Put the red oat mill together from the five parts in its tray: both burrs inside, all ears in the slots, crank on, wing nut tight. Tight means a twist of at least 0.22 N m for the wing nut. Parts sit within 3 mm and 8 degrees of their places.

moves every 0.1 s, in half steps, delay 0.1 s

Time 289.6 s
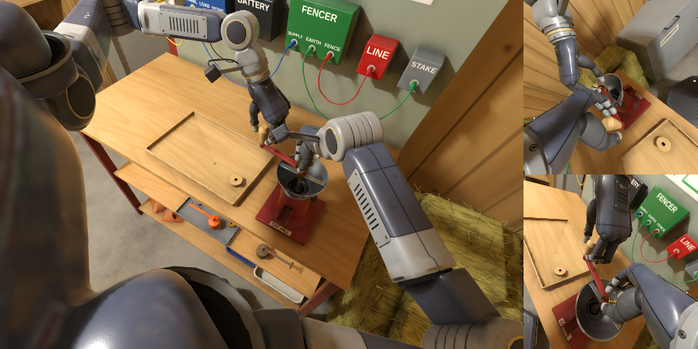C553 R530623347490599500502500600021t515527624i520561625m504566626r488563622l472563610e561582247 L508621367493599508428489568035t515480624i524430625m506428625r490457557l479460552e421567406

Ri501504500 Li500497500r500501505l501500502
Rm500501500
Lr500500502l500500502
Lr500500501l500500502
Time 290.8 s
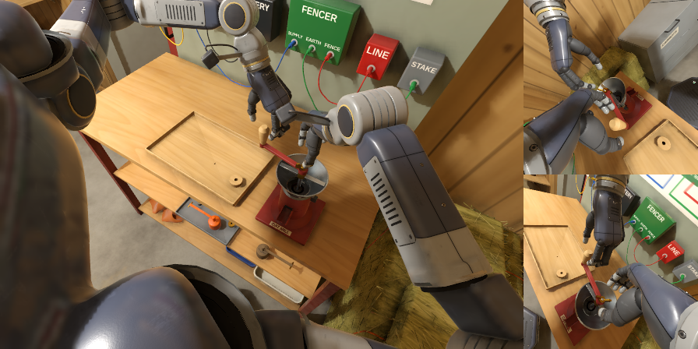C553 R530608341490599501502499600045t515517625i521577625m504577625r488577622l473579610e562575244 L507612367493599508428489568055t515489624i524418625m506419625r490460566l478461560e421564406

R496484403e484508407 L428460512
R494490413e479512414 L408474520
R494494433e479512432 L404484524
R497496464 L415488522
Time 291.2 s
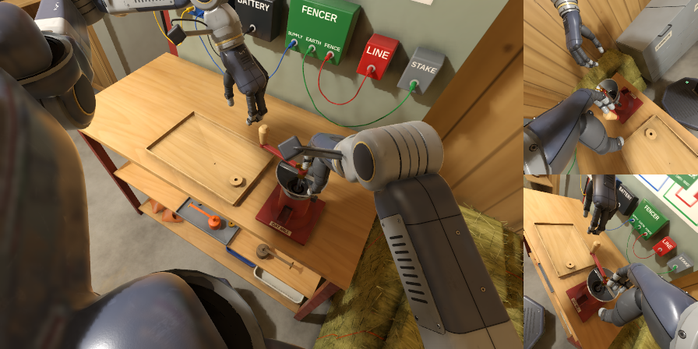C553 R530605323490599501503499600045t515517625i521577625m504577625r488577622l473579610e558576225 L494604370493599508428489568055t515489624i524418625m506419625r490460566l478461560e406561403

L433494516
L463496509
hold
R500500497
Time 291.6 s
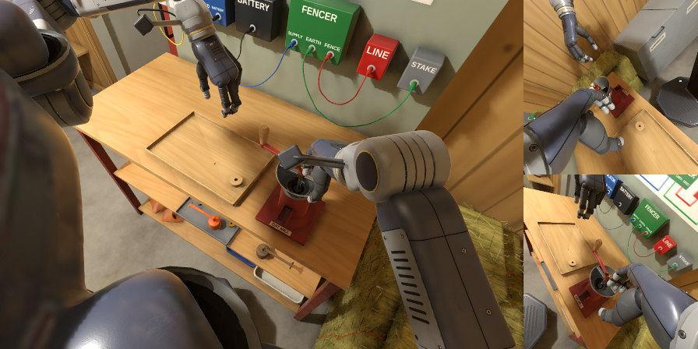C553 R529605319490599501502500600045t515517625i521577625m504577625r488577622l473579610e557576221 L479602374493599508428490568055t515489624i524418625m506419625r490460566l478461560e392564399

hold
hold
hold
R496498498 L497500500
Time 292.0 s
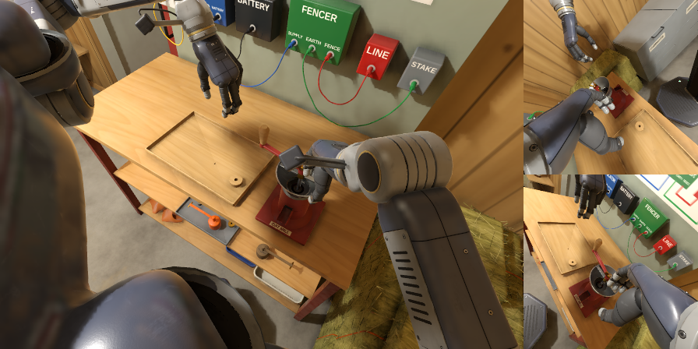C553 R529605319490599500502500600045t515517625i521577625m504577625r488577622l473579610e557576221 L480602374493599508428489568055t515489624i524418625m506419625r490460566l478461560e392563399

L497500500
hold
hold
hold
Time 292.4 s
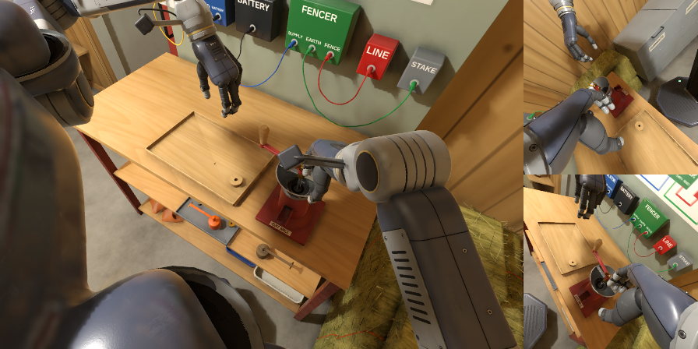C553 R529605319490599500502500600045t515517625i521577625m504577625r488577622l473579610e557576221 L479602374493599508428489568055t515489624i524418625m506419625r490460566l478461560e392563399

hold
hold
hold
hold
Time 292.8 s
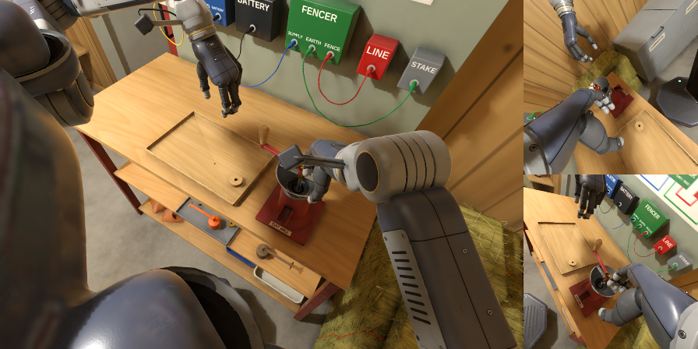C553 R529605319490599500502500600045t515517625i521577625m504577625r488577622l473579610e557576221 L479602374493599508428489568055t515489624i524418625m506419625r490460566l478461560e392563399

hold
hold
hold
hold
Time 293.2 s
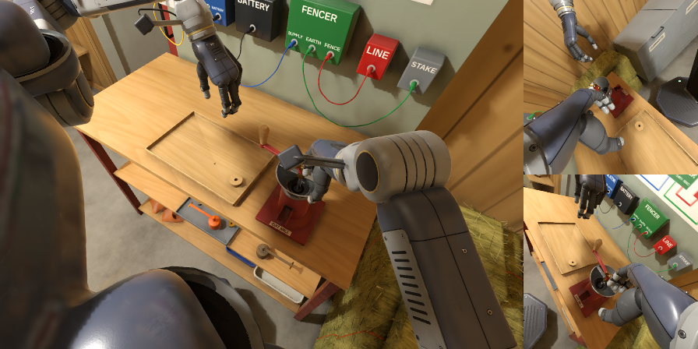C553 R529605319490599500502500600045t515517625i521577625m504577625r488577622l473579610e557576221 L479602374493599508428489568055t515489624i524418625m506419625r490460566l478461560e392563399

done
